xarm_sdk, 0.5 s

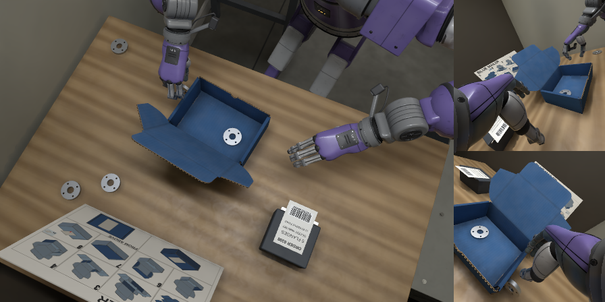R 448 -171 922, 1 1 -100, 93 36 1, 36, tips 15 22 125, 23 72 126, 7 73 126, -10 40 65. L 397 201 965, 12 -29 -95, -84 49 -25, 89, tips 15 5 124, 21 -99 125, 4 -99 125, -13 -99 122. Base. Camera 724 207 1792, -23 -19 -96, -61 79 -1
right.set_servo_cartesian([447.8, -170.6, 922.1, 179.2, -0.2, 111.2])
right.set_gripper_position(315)
right.move_thumb(14.7, 21.7, 124.6)
right.move_index(23.3, 72.1, 125.7)
right.move_middle(6.5, 72.6, 125.5)
right.move_ring(-9.8, 39.9, 65.4)
left.set_servo_cartesian([397.3, 200.7, 965.0, -165.2, -10.4, -123.0])
left.set_gripper_position(790)
left.move_thumb(14.7, 5.2, 124.1)
left.move_index(21.0, -99.0, 125.4)
left.move_middle(3.7, -99.1, 125.3)
left.move_ring(-12.9, -99.4, 121.6)
base.move(0.0, 0.0, 0.0)

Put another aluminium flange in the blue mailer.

right.set_servo_cartesian([442.6, -180.3, 920.0, 179.2, -1.6, 108.4])
right.set_gripper_position(319)
right.move_thumb(15.3, 21.7, 124.7)
right.move_index(23.3, 72.3, 125.8)
right.move_middle(6.5, 72.8, 125.6)
right.move_ring(-9.8, 39.7, 66.2)
left.set_servo_cartesian([397.5, 201.1, 964.9, -165.2, -10.4, -123.0])
left.set_gripper_position(789)
left.move_thumb(14.7, 5.5, 124.1)
left.move_index(20.9, -98.3, 124.9)
left.move_middle(3.7, -98.7, 125.1)
left.move_ring(-12.9, -99.6, 121.6)
base.move(0.1, 0.2, 0.0)
